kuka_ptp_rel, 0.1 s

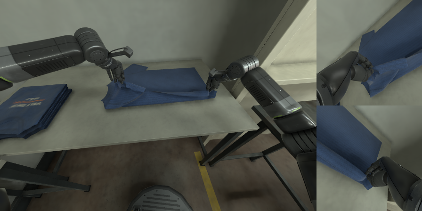R joints 78 38 -51 78 55 -75 19, 668 -245 59, -1 -1 -100, 98 19 -1, 0, tips 13 49 121, 22 56 126, 2 55 125, -12 49 122, -28 52 109. L joints 123 48 -103 99 74 -73 63, 590 237 152, -1 0 -100, -99 -15 1, 0, tips 19 -46 122, 23 -59 127, 6 -51 124, -12 -49 122, -28 -51 109. Torso joints 180. Base. Head 5 38. Camera 164 8 459, 67 7 -74, 9 -100 -1

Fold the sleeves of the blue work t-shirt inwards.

R: PTP_REL {A1 0.13, A2 -0.29, A3 -0.02, A4 -0.58, A5 -0.05, A6 0.15, A7 -0.26}
L: PTP_REL {A1 -0.60, A2 -0.37, A3 0.28, A4 -1.50, A5 0.32, A6 0.95, A7 -2.03}
